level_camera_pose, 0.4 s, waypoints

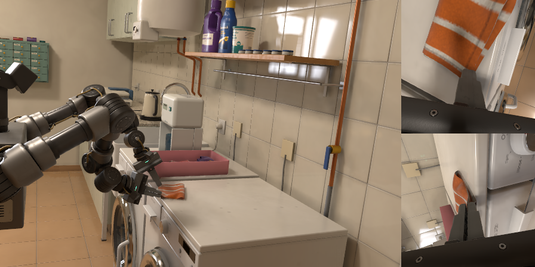R -121 504 1416, 80 35 49, -24 93 -27, 2. L -131 508 1553, 53 85 0, -81 51 -29, 0. Base. Camera 1375, 2 18 98, 100 -8 0
R470626604580535549476593473002 L467627638553585500419551471000 B500500500

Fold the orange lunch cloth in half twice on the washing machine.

R470626604579533551469594488000
